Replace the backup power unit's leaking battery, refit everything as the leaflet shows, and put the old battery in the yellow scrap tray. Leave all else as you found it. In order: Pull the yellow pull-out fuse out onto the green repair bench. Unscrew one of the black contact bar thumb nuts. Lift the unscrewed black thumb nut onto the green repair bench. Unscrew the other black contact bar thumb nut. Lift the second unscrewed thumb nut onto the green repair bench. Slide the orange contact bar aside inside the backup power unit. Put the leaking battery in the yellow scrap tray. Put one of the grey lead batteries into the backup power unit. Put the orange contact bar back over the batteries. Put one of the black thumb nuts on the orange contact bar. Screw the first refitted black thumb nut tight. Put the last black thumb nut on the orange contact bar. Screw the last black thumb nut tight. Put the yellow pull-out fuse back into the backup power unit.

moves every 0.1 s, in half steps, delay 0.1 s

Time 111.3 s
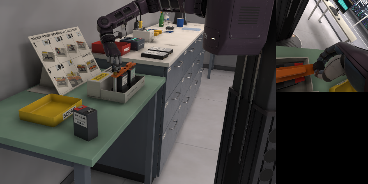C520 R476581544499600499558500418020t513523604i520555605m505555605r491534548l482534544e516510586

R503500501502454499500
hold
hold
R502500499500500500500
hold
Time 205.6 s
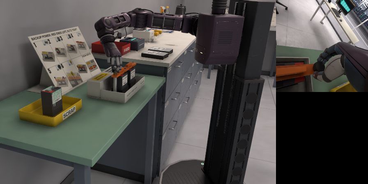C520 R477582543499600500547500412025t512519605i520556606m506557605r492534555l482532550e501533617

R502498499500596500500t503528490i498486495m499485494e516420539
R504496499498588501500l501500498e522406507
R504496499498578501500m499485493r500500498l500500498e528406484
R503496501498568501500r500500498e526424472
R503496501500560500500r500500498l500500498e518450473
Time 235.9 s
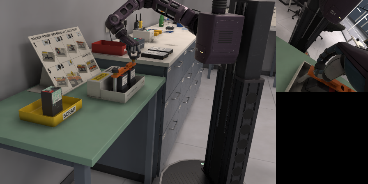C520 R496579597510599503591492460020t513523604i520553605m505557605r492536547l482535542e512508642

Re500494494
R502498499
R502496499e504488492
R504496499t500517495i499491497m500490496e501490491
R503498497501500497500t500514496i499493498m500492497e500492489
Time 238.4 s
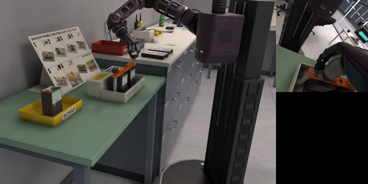C520 R496578597513599501579490440020t513522604i520553605m504557605r492536547l482535542e514509648

R502496499499536498500e518518545
R503498501501536497500e519518542
R503500501501534497500e520520540
R502500499500530500500e519520538
R502498499500526500500e515518531
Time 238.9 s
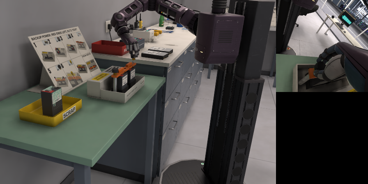C520 R496578597515599497555489417020t513522604i521553605m504556605r492536547l482535542e519514659

Re509512520
hold
R503500497500500500500
hold
hold
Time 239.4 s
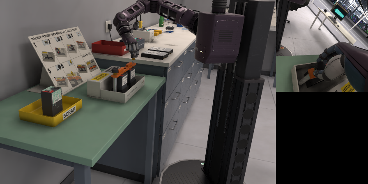C520 R496578597514599495545489411020t513522604i521553605m504556605r492536547l482535542e521516663

R501500497498500505500
R501502497496500508500
R499502498497500510500e506512513
R499500498497500510500e507516514
R501504497e504516511
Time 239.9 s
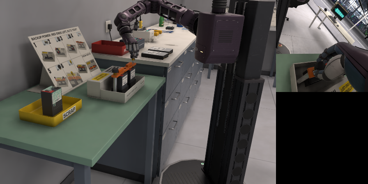C520 R495578597509599493545490411020t513522604i521553605m504556605r492536547l482535542e522517665

R503506497e500514506
R502508499e499514504
R502510499e499514504
R502508499e499514504
R503506497e499514504
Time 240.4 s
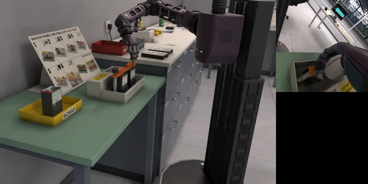C520 R496580597508599493545490411020t513522604i521553605m504556605r492536547l482535542e522521666

R503506497e501514504
R501506497e501512504
R501504497e499512504
Rt500516496m501491497e499510504
R501504497t500518495i498492497m501490496
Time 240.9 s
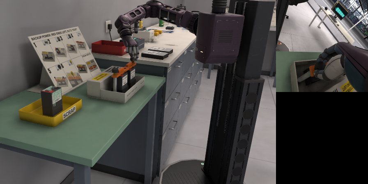C520 R496581597507599493545490411020t513522604i521553605m504557606r492536547l482535542e522524667

Rt500520494i498491497m500489496
Rt501521493m500489495
hold
R501500497
hold
R501500497
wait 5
Rt501519494m499489496
Rt500509498i499495499m500495499
R501502497t500499500i500501500m501500500
R501502497501494502500t500498500i500502500m500502500
R501502497503488501500t500496500i500504500m500504500
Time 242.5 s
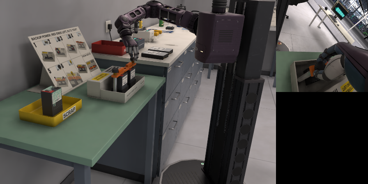C520 R496581597507599493546490412022t513521604i521554606m506557606r492536547l482535542e522525667

R501500496503480503500t500493500i500510500m500507500r500500501l500499502
R501500496501472504500m500505500r500499503l500498504
R501498497502464506500t500497500i499506500r500497504l500499503
R499498498504458505500i499501500m499500500r500498505l501499505
R501498496505456507500t500501500r500500503
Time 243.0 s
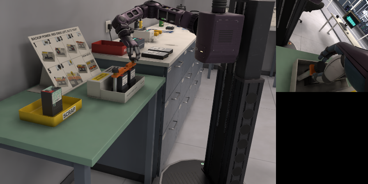C520 R495582597506600496563493423037t513515604i520563606m506564606r492535550l482533545e518525663

R501500496505460507500r500501503
R501498497502466506500r500500503
R502498499501472504500r500500502l500500501e491488480
R502498499501478504500l500500501e493480481
R502498499501486504500e497480486
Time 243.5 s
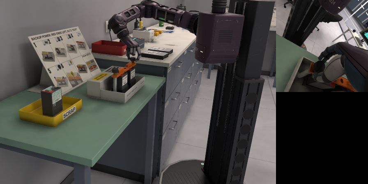C520 R495581596501600500587499450035t513515604i520563606m505563606r492534555l482533549e514524656

R501498497501494502500e500488494
hold
R502498499
hold
Rt500505500i500494500m500494500
R503498497
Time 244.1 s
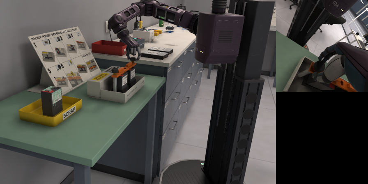C520 R495581597500600500589500454035t513515604i520563606m505563606r492534555l482533550e513521654

R503498497500502500500i500494500m500494500
Rt500504500i500494500m500494500
R504498499500504500500t499504500i500494500m500494500
R503500497500508500500t500501499i500498499m500499499
R501500497500514500500t501513497i499493498m500494497r500500499l500500499
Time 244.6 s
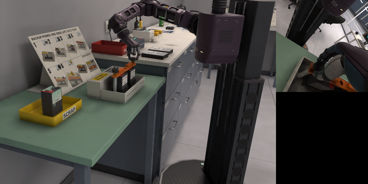C520 R495581596500600500588500452023t513519605i520555606m505555606r492534555l482533550e513521654

R499500498500538500500t503526491i498488496m500489495r500500497l500500498
R499498498501564502500t504534486i497484494m499485493e531496546
R502498499501590502500i497483493l501500498e546504565
R502498499500604500500t504532486i497481493m500483492r500500498l501501498e555520574
R502498499498612501500m501484493r500500498
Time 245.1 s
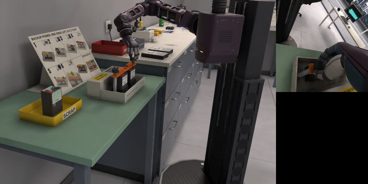C520 R495581596499600501550501414020t513522604i519555605m504554605r492534552l483533547e519521663

R502498499498610501500r500500498l500500498
R502498499500596500500e542504541
R502498499500584500500r500500498l500500498e530514530
R502498499500572500500e520518521
R504498499500566500500e510512511
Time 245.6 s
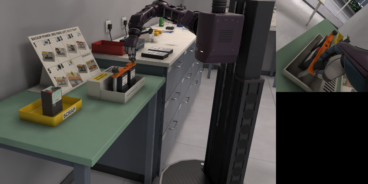C520 R495581597500600500465500406020t513522604i519555606m506555605r492534549l482533545e531524676

R502500499502568499500m498483492r499501498l500501499
R502500499502572499500
R502498499503582501500
R502498499503594501500e460480459
R504498499500606500500e442456431
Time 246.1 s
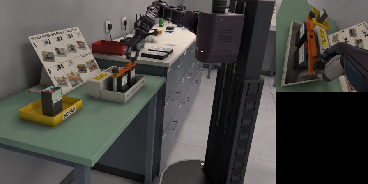C520 R495581597501600500414501449020t513523604i519555606m504554605r491535547l482534543e530525675

R503498497502612499500r500501499l500501499e434420396
R503500497502616499500e443386361
R504498499504616501500e467376340
R504498499506616500500e490384332
R504498501506616500500e510402335
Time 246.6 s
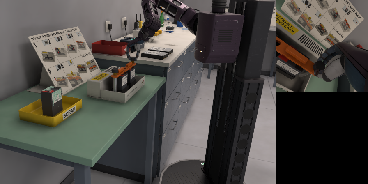C520 R495581597501600499411501546019t513523604i519555606m503554605r491536547l482535543e517503647

R504498501503616501500e517434361
R504498499503608501500e514466394
R501498497502588499500e503492435
R501498497502566499500t502531486m501485493
R501498497500538500500
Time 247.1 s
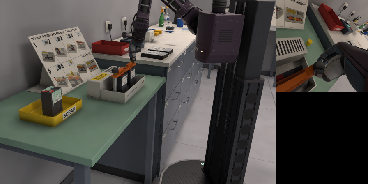C520 R495581597500600500482500598019t514523604i519555606m503554605r491536547l482535543e518489616

hold
R503498497
hold
Rt502524491i499485495m500488495
R503498497500496500500t500509498i500495499m500496499
R501500497500488500500t500499500i500501500m500501500
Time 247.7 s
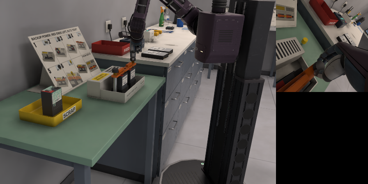C520 R495581597500600500493500600020t513523604i519555606m504555605r491536547l482535543e518490615

R502500499500462500500t500497500i499503500m500503500
R502500499500434500500t500495500i499505500m500505500
R500500500500408500500t499493500i500508500m500508500r500500503l500499503
R500500500500394500500i501506499m501506500r500499503e513490557
R504498499500384500500t500498500i501502499r500498506l501498505e508504590
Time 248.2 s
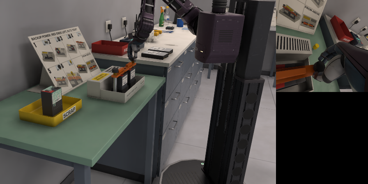C520 R495581597500600500442500582034t513516604i519563606m504562606r491535548l482535544e520487618

R504498499500382500500m501500500r500500504l500499502e507526623
R502498499500384500500r500500503e511548647
R502500499498384501500r500500502l500500501e524570661
R502500499498388501500r500500502e536582653
R502500499499394503500e545580628
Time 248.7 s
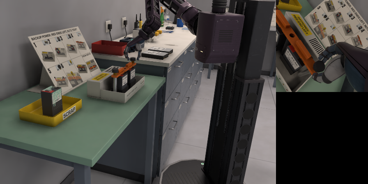C520 R495581597501600500401501489036t513515604i520563605m505563606r492534554l482533547e523495650

R499500498499404503500r500500501l500500501e543568593
R499500498500412500500l500500501e534550562
R499498498499422498500r500499501l500500501e522536539
R497498499500430500500l501500502e511534526
R497500499498434501500e501546521
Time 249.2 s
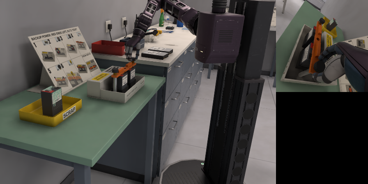C520 R495581597500600501440501420036t513515604i520563605m505563606r492534555l482533549e532510672

R497500499498432501500e493558517
R500500500500422500500e483558506
R502500499500412500500
R501500497500398500500
R501500496500388500500
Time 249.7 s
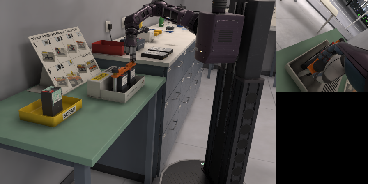C520 R494581597500600501506501400036t513515604i520563605m505563606r492534556l483533550e529523674

R502500495500386500500e440506438
R503500497500392500500e444494431
R504500499500410500500e457490437
R504500501500430500500e470478445
R503498501501460502500e484474465
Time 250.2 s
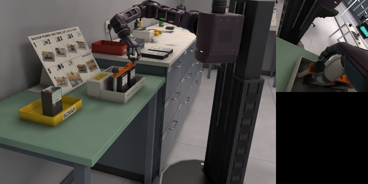C520 R495581596500600499583499444036t513515604i520563605m505563606r492534556l483533550e515524659

hold
hold
R502502499
hold
hold
Rt500505500i500496500m500494499
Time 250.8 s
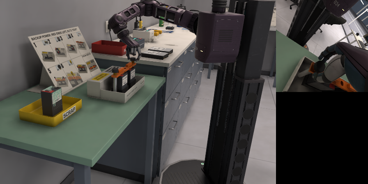C520 R495582597500600499589500454036t513515604i520563605m505563606r492534556l483533550e513521654

R502500499500502500500
R502498499500504500500i500496500m500495500
R502498499500504500500t500504500i500496500m500496500
R501498497500506500500t500504500i500496500m500501500
R501500497500514500500t500504500i500496500
